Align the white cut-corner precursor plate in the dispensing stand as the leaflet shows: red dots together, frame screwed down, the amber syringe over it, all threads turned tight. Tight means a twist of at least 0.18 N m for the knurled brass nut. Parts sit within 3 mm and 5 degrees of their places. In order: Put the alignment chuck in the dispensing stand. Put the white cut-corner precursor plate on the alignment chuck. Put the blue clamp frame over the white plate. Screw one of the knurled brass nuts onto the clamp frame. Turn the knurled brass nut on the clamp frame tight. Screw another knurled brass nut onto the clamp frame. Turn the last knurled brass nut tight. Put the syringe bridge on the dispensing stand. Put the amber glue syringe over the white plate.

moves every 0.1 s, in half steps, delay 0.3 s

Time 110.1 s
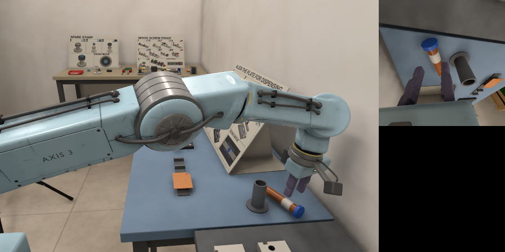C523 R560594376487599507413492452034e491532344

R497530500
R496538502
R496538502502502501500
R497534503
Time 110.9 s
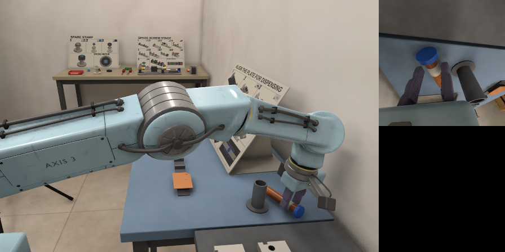C523 R559604377486599507413491452034e492536344

hold
hold
hold
hold
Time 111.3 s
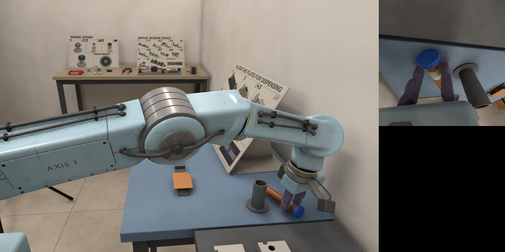C523 R560605377486599507413491452033e492538345

hold
R500498500
R501490498
R501480498
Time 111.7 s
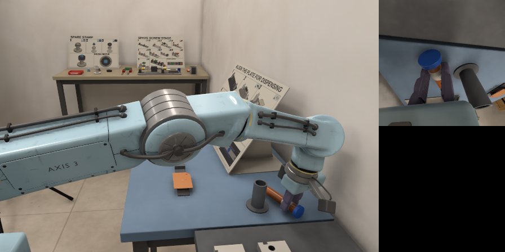C523 R560605377486599507413491452021e492539345

R504462498
R505450497
R503440497498500499500
R493436499497498497500
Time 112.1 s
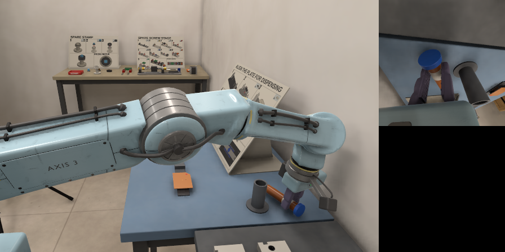C523 R560603377486599507413491452021e492538345

R475426502494494498500
R458422503491492495500
R444422510488488492500
R432426515485486490500
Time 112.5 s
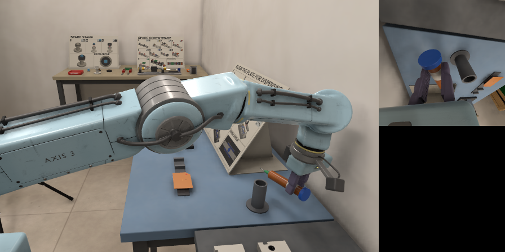C523 R560590376487599506413491452021e491531345

R425428520482484490500
R417416523481482486500
R413412528479480485500
R416418533479478482500e416420518
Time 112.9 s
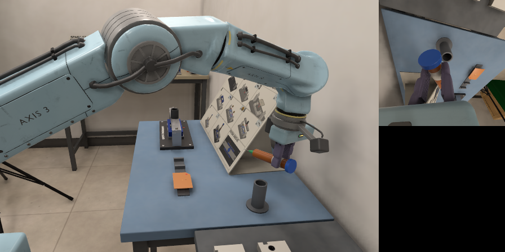C523 R549574378493600496417492445021e481506345

R423434537479478482500
R426458540479480482500
R428476544480480480500
R433488548481478479500
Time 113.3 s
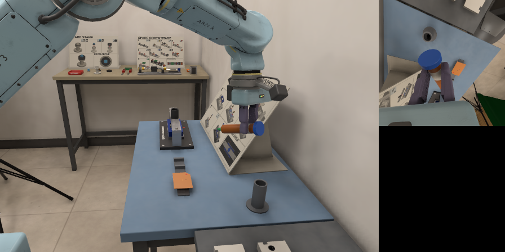C523 R530556385507598481425492434021e462485349

R437492551484478478500
R440496557486480477500
R448498558486480477500
R452500562486478477500
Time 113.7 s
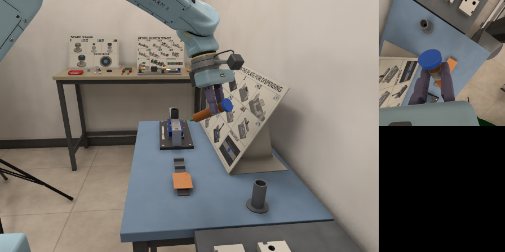C523 R514549394525592469435492424021e447476355

R453500567487478475500
R456500573488478474500
R463498576490478475500
R469496579490480475500
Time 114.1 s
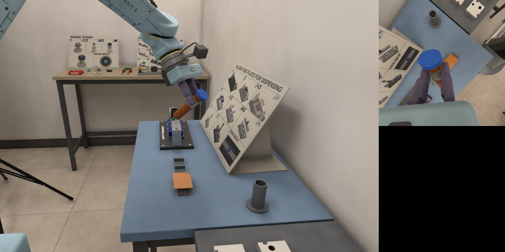C523 R502548407546582465447494415021e436474363

R471494580491480474500e475524550
R474496586492478472500
R480496588494478474500
R484498595494478474500
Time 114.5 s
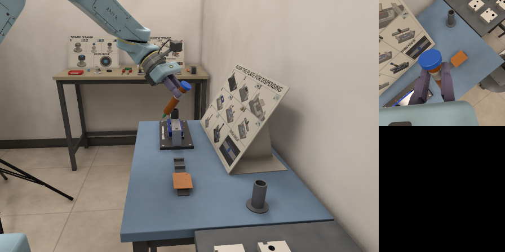C523 R494548423566568468460495408021e429477374

R489496596495478472500
R492496598498478472500
R495494604498478472500
R501494606499478473500e487566558
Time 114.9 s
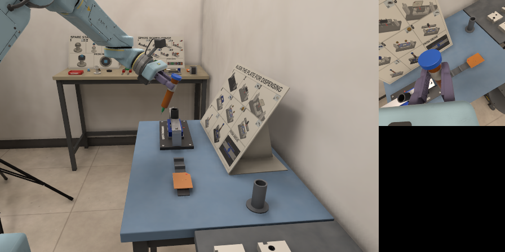C523 R489547443583551477475497403021e423484386

R505494605501480474500e494570553
R508494589501482477500e495566546
R508500573500484482500e497560537
R507512551500490487500e501550527
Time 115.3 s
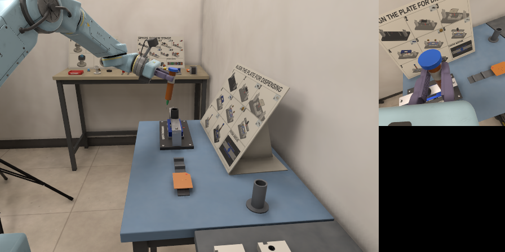C523 R488546466594532491490499400021e418497399

R505522528501494493500
R504528511
R503532503
R501536498
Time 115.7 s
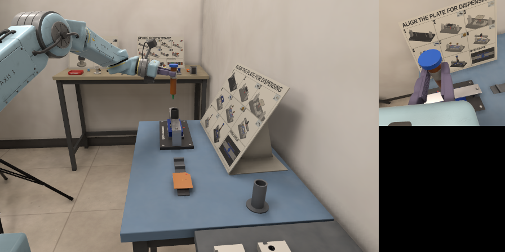C523 R489546482598519501501500400020e417511407

R501536498
R498532499
R500528500
R500518500
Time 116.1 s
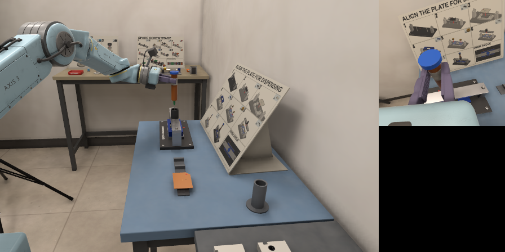C523 R489553484598518502502500400021e418515410

R501508498
hold
hold
hold
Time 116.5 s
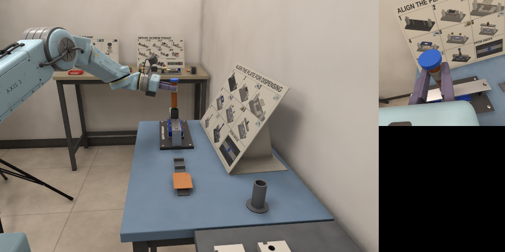C523 R489559484598518502502500400021e418518411

R500502500
R502506501
R502510501
R501512498
R501512498
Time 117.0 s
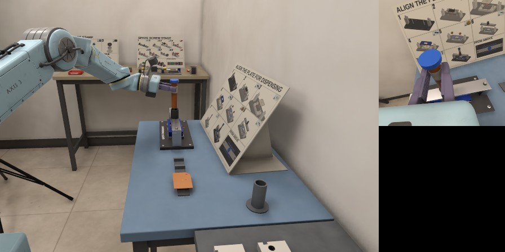C523 R490560484598518502502500400021e418518411

R500510500
R500510500
R500512500
R500512500
